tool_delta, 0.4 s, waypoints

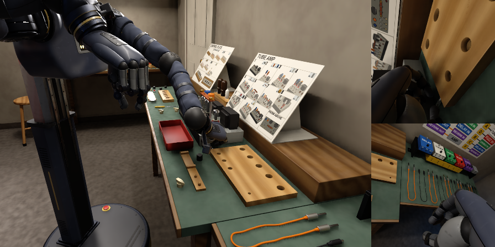R -107 139 441, 0 100 0, 96 0 -29, 6, tips 15 32 124, 15 62 125, 6 43 74, -10 40 66, -21 39 60. L 104 436 822, -16 80 57, -97 0 -26, 7, tips 17 -31 107, 18 -63 108, 6 -43 74, -10 -40 66, -22 -39 60. Base. Camera 450, 0 38 92, 100 0 0

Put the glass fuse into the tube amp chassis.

R500500500500500500501t500500500i500500500m500500500r500500500l500500500 L509499512500500500500t500500500i500500500m500499500r500500500l500500500 B500500500
